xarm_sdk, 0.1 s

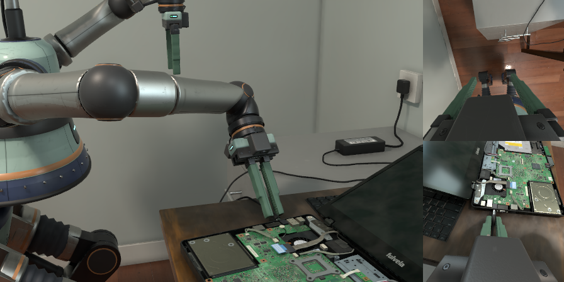R 498 -464 21, 10 -66 -74, -99 -15 0, 10. L 403 19 206, 0 0 -100, 0 -100 0, 80. Camera 236 -1161 394, 21 93 -31, 97 -22 -2
right.set_servo_cartesian([498.2, -464.4, 21.5, 180.0, -41.9, -81.4])
right.set_gripper_position(104)
left.set_servo_cartesian([402.5, 18.7, 206.3, 180.0, -0.1, 0.1])
left.set_gripper_position(850)

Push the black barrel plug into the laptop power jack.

right.set_servo_cartesian([499.1, -467.4, 21.5, 180.0, -41.9, -81.4])
right.set_gripper_position(3)
